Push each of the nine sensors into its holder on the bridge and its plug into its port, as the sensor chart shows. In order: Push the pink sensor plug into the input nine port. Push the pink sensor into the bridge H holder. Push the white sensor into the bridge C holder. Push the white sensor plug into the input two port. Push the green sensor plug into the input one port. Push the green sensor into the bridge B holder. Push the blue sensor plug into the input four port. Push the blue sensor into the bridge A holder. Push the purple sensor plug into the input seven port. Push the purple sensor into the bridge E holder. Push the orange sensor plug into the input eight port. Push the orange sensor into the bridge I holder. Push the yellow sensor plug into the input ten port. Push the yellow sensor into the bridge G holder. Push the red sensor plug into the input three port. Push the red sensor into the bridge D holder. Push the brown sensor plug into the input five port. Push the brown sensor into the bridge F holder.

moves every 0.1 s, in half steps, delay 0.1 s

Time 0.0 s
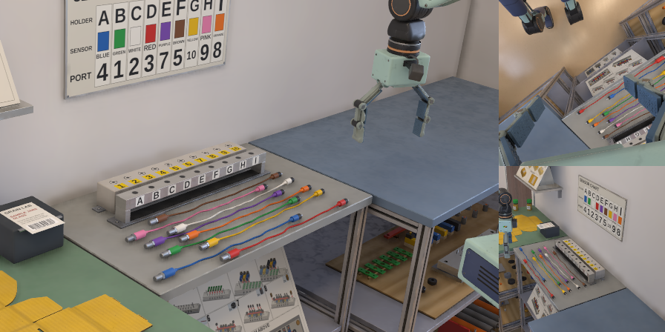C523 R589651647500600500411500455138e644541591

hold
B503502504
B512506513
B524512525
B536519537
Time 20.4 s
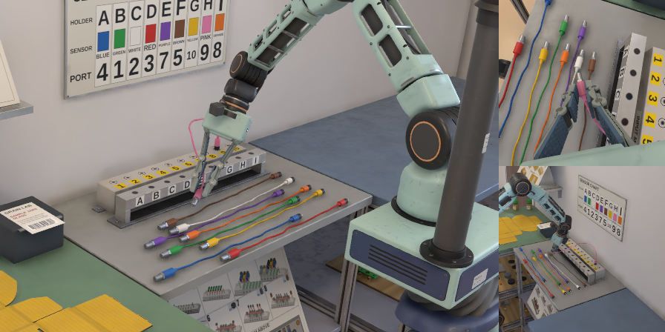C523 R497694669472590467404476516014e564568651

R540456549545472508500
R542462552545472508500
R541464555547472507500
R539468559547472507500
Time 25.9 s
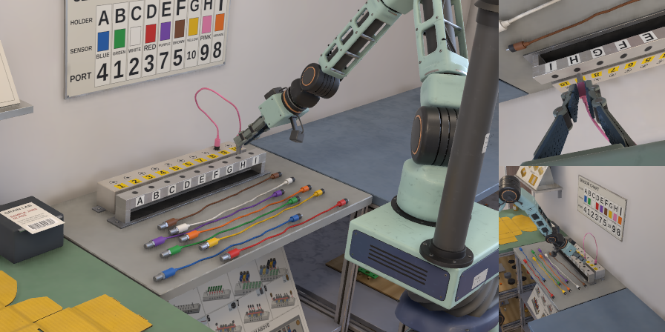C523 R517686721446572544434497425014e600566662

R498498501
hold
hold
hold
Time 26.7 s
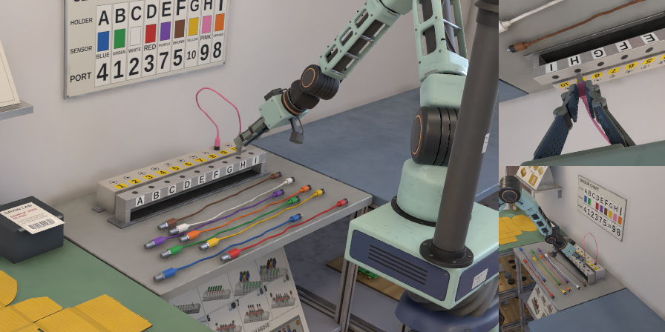C523 R517688721446572545434497425014e599566663

R500510500
R500510500
R499508498
R500506500
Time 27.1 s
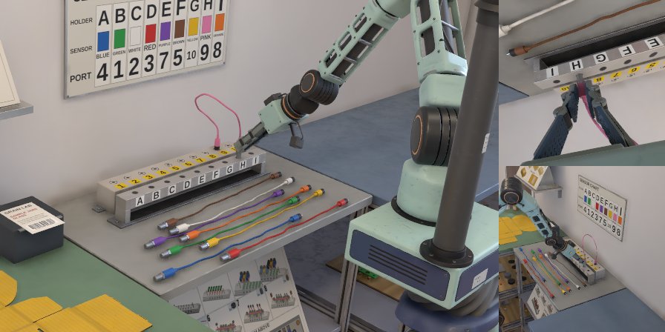C523 R517691721446571545434498425014e599568665

hold
R502504499
hold
hold
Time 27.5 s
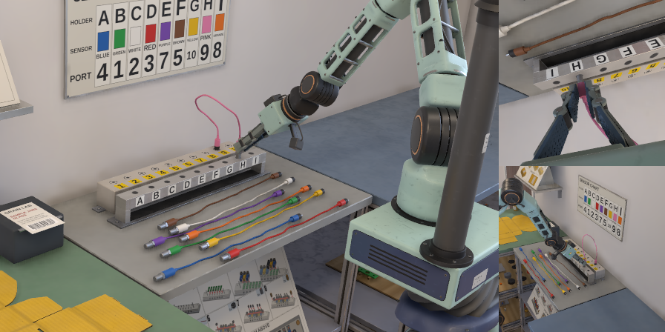C523 R517691721446571545434498425014e599569665

R500506500
R500512500
R502516499
R502520499
R502520499
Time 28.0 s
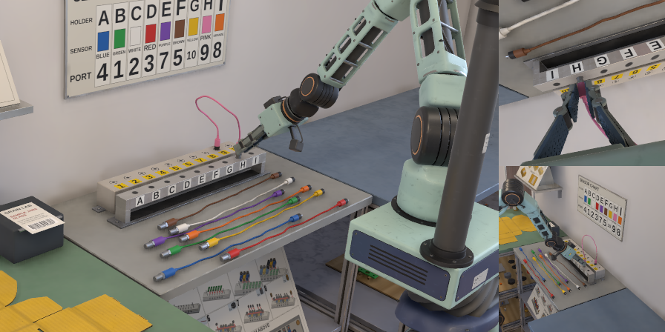C523 R517692721446571545434498425014e599570667

R502524499
R502528499
R502528499
R504526498
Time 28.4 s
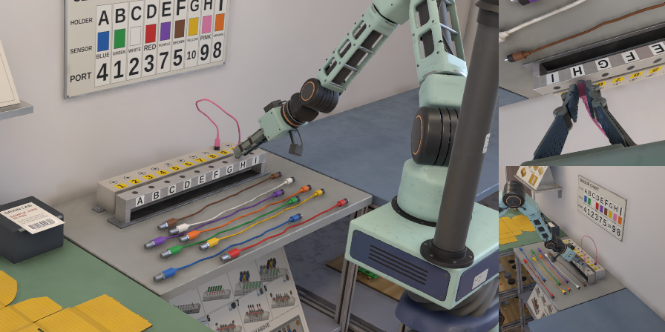C523 R517694721445570546434498425014e599571668

R502524499
R502516499
R500506500
R500500500
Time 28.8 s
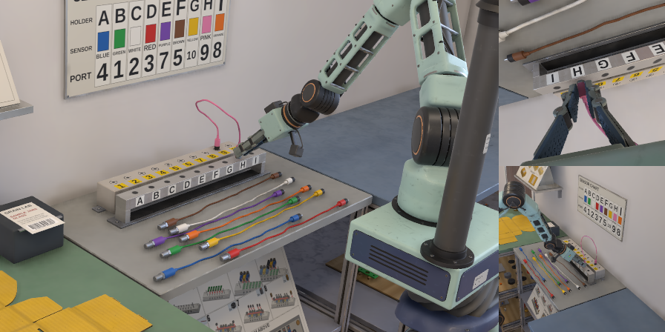C523 R517694721445570546434498425014e599571667

R500496500
hold
hold
hold
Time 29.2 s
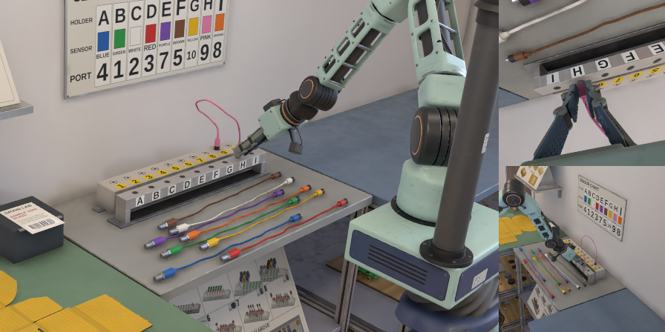C523 R517694721447572545434498425014e598570667

R500496500500500500511
hold
hold
hold
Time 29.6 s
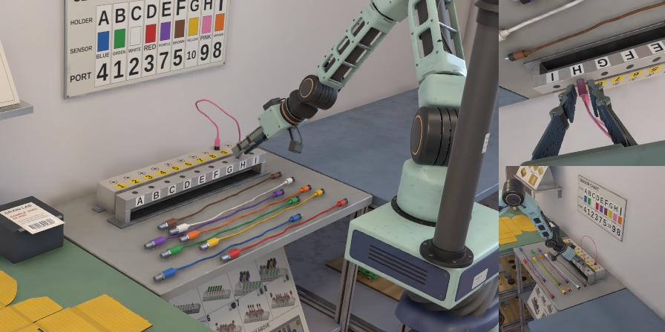C523 R517693721447572545434498425026e598570666

R505498497
R510490493
R518476483
R526464477
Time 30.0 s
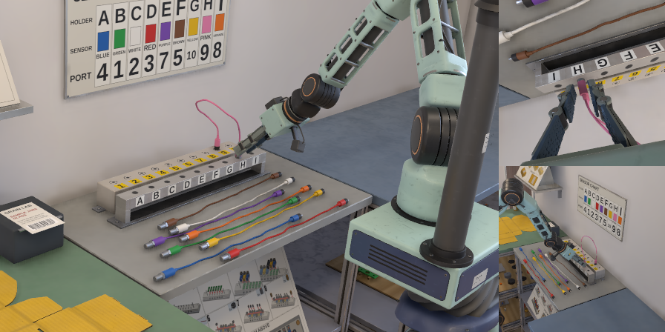C523 R519691719447572545434498425026e600567664

R530460475
R528464476
R518474483
R508488493
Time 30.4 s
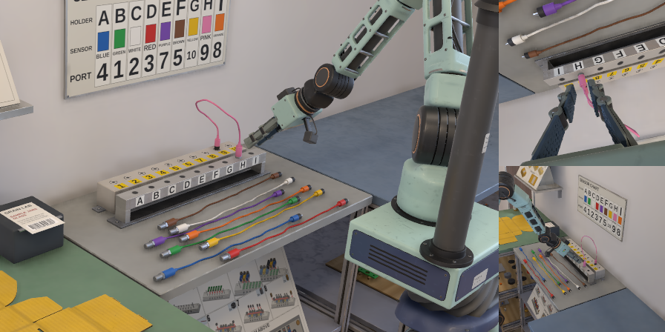C523 R525683714447572545434498425026e604561658

hold
hold
hold
R498492483486510499505
R493486463471520497500
